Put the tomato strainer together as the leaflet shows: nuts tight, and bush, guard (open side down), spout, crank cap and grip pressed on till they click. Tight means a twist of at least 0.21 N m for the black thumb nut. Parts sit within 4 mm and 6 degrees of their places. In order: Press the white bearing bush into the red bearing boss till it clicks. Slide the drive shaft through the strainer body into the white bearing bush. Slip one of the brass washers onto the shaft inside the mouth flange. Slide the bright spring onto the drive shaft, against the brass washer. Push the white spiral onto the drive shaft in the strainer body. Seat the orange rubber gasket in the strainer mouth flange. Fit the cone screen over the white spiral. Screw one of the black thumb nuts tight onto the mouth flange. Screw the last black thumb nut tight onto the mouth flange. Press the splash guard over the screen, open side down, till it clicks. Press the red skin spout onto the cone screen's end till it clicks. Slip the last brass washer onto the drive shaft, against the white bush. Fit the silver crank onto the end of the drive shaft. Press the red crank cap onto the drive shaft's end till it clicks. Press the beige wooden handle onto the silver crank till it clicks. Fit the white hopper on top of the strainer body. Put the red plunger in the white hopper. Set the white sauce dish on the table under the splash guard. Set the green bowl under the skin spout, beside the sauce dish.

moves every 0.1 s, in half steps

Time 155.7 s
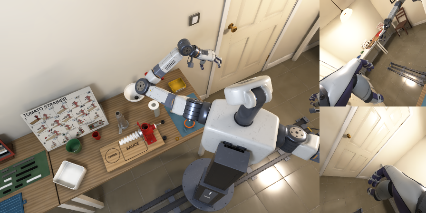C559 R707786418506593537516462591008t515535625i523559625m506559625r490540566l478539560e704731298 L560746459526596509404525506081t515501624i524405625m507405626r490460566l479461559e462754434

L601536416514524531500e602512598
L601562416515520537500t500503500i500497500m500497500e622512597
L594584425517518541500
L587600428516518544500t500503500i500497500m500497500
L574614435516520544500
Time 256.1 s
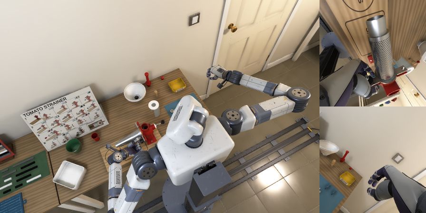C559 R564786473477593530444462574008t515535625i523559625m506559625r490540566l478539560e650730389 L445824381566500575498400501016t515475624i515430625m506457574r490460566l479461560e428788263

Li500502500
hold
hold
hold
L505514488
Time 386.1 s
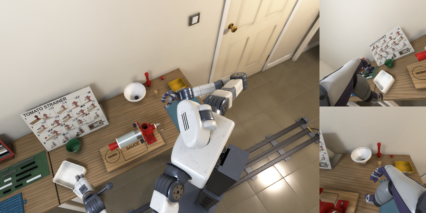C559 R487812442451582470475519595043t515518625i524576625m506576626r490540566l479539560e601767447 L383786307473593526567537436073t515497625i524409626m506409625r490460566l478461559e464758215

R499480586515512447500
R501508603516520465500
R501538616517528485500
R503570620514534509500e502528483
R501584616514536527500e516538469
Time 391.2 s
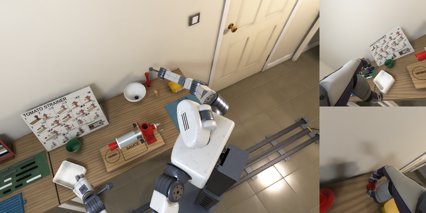C559 R480854528479598502533505594017t515531624i524563625m506564625r490542556l478542551e544786451 L384786307473593526567538436073t515497625i524409626m506409625r490460566l478461559e464758215

R497462380471498526500t502519494i498491497m499490496r500502499
R498464366466500531500
R502464364465504536500
R509468360464506539500m500490496
R514470358463510542500e604504466
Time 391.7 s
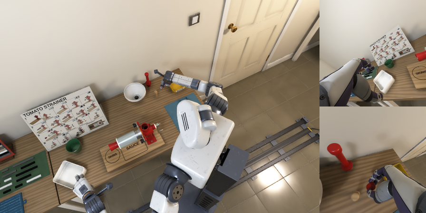C559 R479845496454586479529537589017t515531624i523563625m505564625r490543556l478542551e570789447 L383786307473593526567538436073t515497625i524409626m506409625r490460566l478461559e464758215

R521472357464512543500
R525472357465514545500
R529476355467516549500
R531478356468518551500
R533482355468516551500
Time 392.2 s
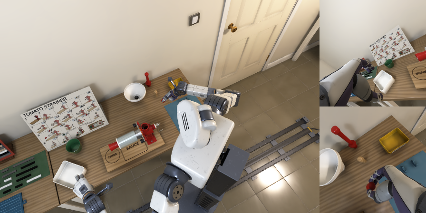C559 R484837460423555467518568571017t515531624i523563625m506564625r490543556l478542551e595791430 L383786307473593526567538436073t515497625i524409626m506409625r490460566l478461559e464758215

R529482357468514552500
R525484357469512554500
R520482359470510556500
R512482370475510551500e555478406
R505484387479508542500e538478438
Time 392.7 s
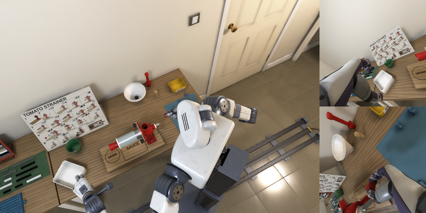C559 R489831426406508468490585551017t515531624i523563625m506564625r490543556l478542551e613791400 L384786306473593526567538436073t515497625i524409626m506409625r490460566l478461559e464758215

R487488414484504531500e512496458
R474494441491502518500e491514464
R475498470496500509500e485518479
Rt500519494e493508495
hold
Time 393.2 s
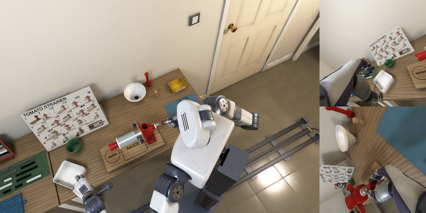C559 R485829413405491471478586545017t515531624i523563625m506564625r490543556l478542551e613792392 L383786307473593526567537436073t515497625i524409626m506409625r490460566l478461559e464758215

hold
hold
hold
R496498500501496497500
R492496502502486495500
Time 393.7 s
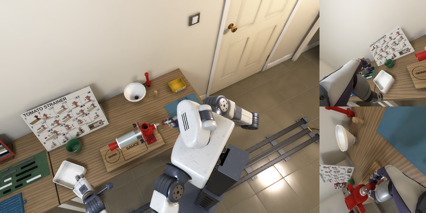C559 R485829413405492469478586545017t514531624i523563625m505564625r490543556l478542551e613792393 L383786307473593526567537436073t515497625i524409626m506409625r490460566l478461559e464758215

R488494502503480494500
R488496502503482494500
R488498499
R491498496
R490498494
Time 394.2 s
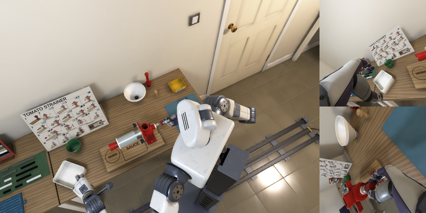C559 R482828412409496459476586544017t514531624i523563625m505564625r490543556l478542551e611792401 L383786307473593526567537436073t515497625i524409626m506409625r490460566l478461559e464758215

R491498496
R494500497
R492500497
R488500495t503519494
R485500492
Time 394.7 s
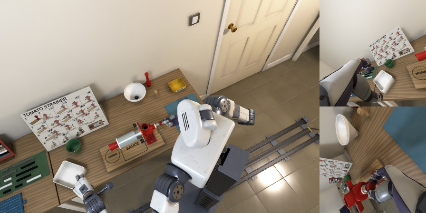C559 R481828411409496459476586544017t514531624i523563625m505564625r490543556l478542551e609794400 L384786307473593526567537436073t515497625i524409626m506409625r490460566l478461559e464758215

R486500491
R491500496
R495502498
hold
R496500497
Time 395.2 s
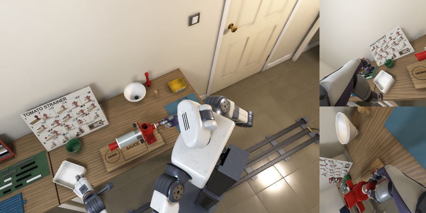C559 R479828411409496459476586544017t515531624i523563625m505563625r490543556l478542551e607796398 L384786307473593526567537436073t515497625i524409626m506409625r490460566l478461559e464758215

hold
hold
R500500500
hold
hold
hold
